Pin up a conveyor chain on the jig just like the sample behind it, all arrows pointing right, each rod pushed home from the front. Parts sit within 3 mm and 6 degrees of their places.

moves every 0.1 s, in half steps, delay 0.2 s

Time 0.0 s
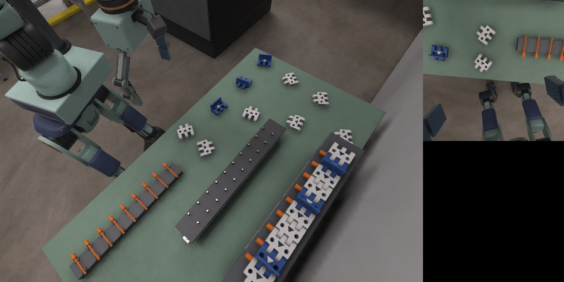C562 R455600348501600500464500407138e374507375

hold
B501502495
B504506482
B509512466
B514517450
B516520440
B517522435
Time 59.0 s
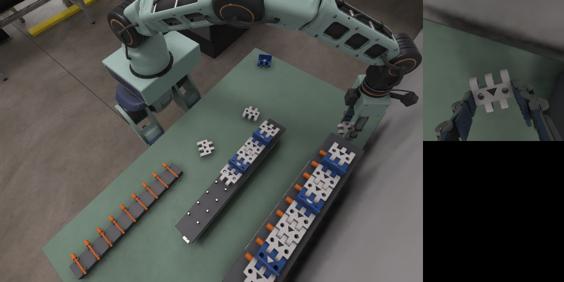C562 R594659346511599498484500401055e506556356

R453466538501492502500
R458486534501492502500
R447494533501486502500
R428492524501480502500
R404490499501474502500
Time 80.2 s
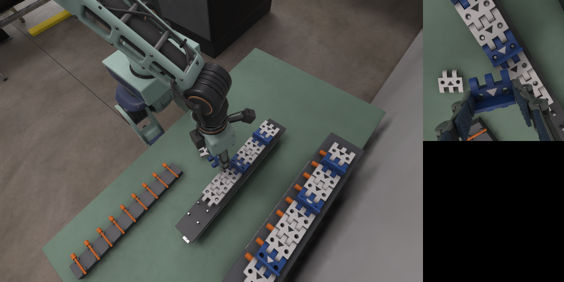C562 R489644313501600501556500417055e425523346

R465518411497484500500e480544460
R479536433
R492544463
R502540489498500501500
R503524500
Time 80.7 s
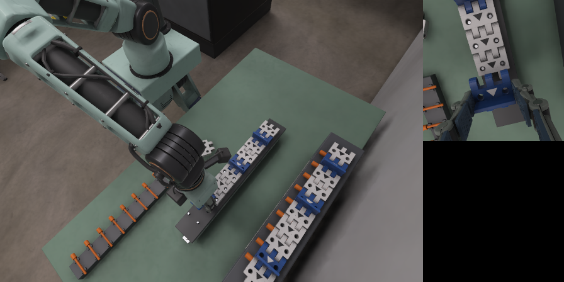C562 R478647286501600501575500434055e416536334

R501510502
hold
R501500502
hold
hold
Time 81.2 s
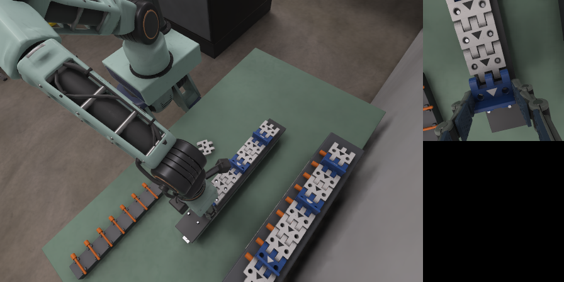C562 R478653285500600500575500434055e418539331

R499502498
R499506498
R500508497
R502508499
R498506501
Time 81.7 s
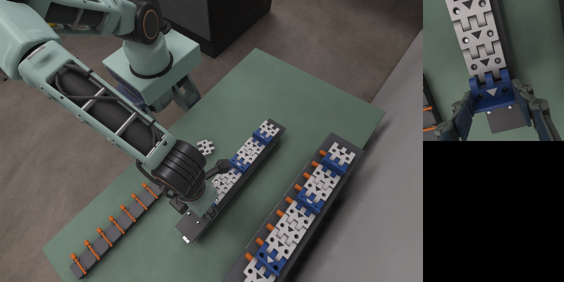C562 R478654285501600501575500434055e418539331

R497504502
R497506500
R500512497
R503516498
R502518499
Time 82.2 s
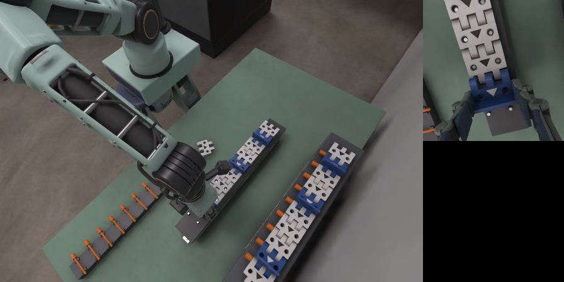C562 R478655284500600500575500434055e418540330

hold
hold
R500504497500500500517
hold
hold
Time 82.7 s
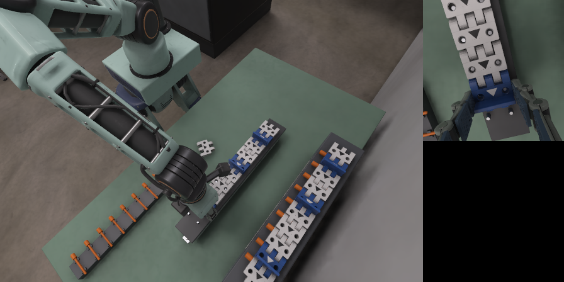C562 R478658284500600500575500434055e418541329

hold
hold
hold
R500476500
R502452503
R502432516e488466531
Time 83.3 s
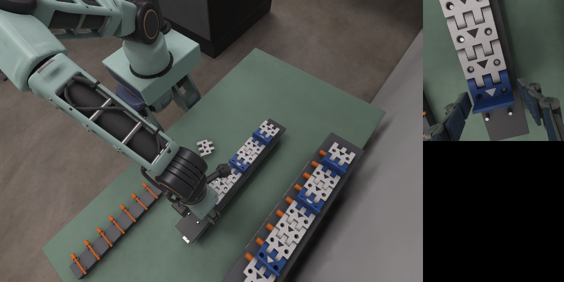C562 R478658284501600500575500434072e418542328

R499424536500502500504e487456545
R496440568500512500500e490444560
R495462596500524500500
R497488612503536500500
R502506616503542500500
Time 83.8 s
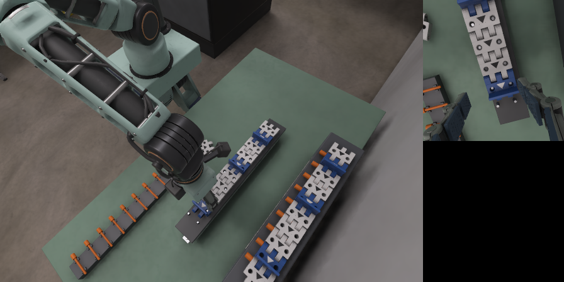C562 R478642292501600500573499431076e416531339

R505518614503544500500
R506526611503544500500
R501540604502536499500
R497554590502526499500
R497566562503516500500
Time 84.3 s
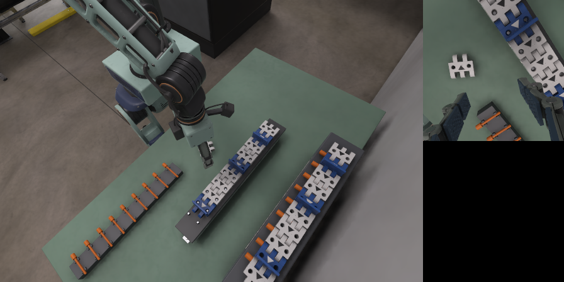C562 R479644323500600499541499409076e424515359

R499568536
R501554514
R502538506
R501522502
R500510500
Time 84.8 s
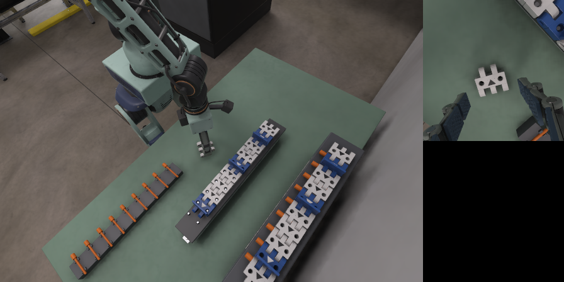C562 R479660338500600500529500404076e433517355

hold
hold
R501510502e502506489
R502522503
R504530505
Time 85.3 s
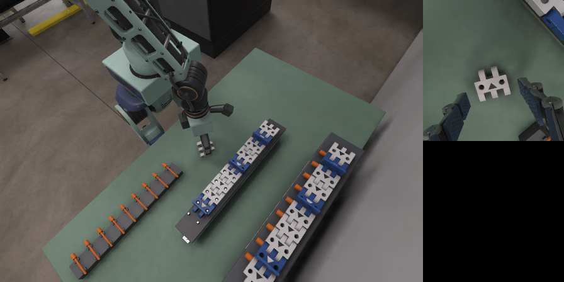C562 R479663338500600500530500404076e435518352

R502532503
R500530503
R500526500499500498468
R500518500
R498510501
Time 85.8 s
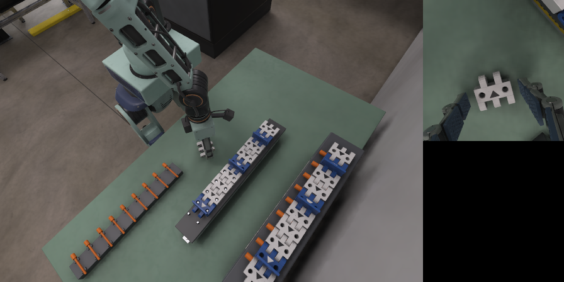C562 R479671339500600500530500404076e440522346

hold
hold
hold
R498480494
R496458485500502500500
